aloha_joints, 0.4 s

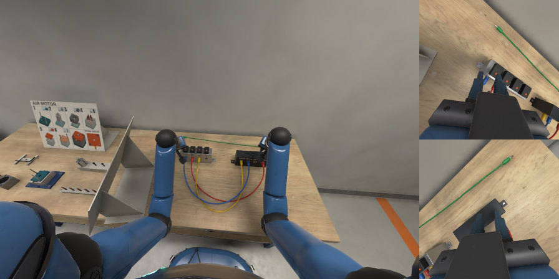R joints 0 23 112 -6 -109 25, 605 -240 144, 44 -10 -89, -45 -88 -13, 27. L joints -2 17 120 -3 -107 27, 579 211 143, 51 3 -86, 39 -90 20, 27. Torso joints 597. Base. Camera 110 7 723, 68 6 -73, 9 -100 0
[-0.031, 0.301, 2.100, -0.049, -1.864, 0.471, 0.28, 0.006, 0.408, 1.958, -0.101, -1.907, 0.442, 0.28, 0.597, 0.000, 0.000, 0.000]

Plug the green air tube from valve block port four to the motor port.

[-0.009, 0.374, 2.006, -0.055, -1.861, 0.710, 0.28, 0.071, 0.523, 1.792, -0.120, -1.906, 0.660, 0.28, 0.597, 0.000, 0.000, 0.000]
